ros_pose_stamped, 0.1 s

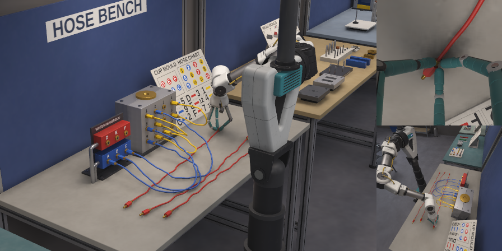R 584 -576 19, 18 -22 -96, 97 22 13, 7, tips 0 -12 196, 8 5 195, -7 4 196. Base. Camera -831 1565 1159, 54 -74 -40, -80 -60 0
pose: {position: {x: 0.5844, y: -0.5755, z: 0.0194}, orientation: {x: 0.624, y: 0.768, z: -0.030, w: 0.140}}
gripper: {position: 0.0072}
thumb: {thumb_x: 0.0000, thumb_y: -0.0124, thumb_z: 0.1965}
index: {index_x: 0.0077, index_y: 0.0047, index_z: 0.1954}
middle: {middle_x: -0.0074, middle_y: 0.0044, middle_z: 0.1955}
base: {forward: 0.0000, left: 0.0000, turn_left: 0.000}

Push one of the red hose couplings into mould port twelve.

pose: {position: {x: 0.5844, y: -0.5759, z: 0.0121}, orientation: {x: 0.624, y: 0.768, z: -0.030, w: 0.141}}
gripper: {position: 0.0319}
thumb: {thumb_x: 0.0000, thumb_y: -0.0221, thumb_z: 0.1993}
index: {index_x: 0.0192, index_y: 0.0116, index_z: 0.1995}
middle: {middle_x: -0.0190, middle_y: 0.0112, middle_z: 0.1996}
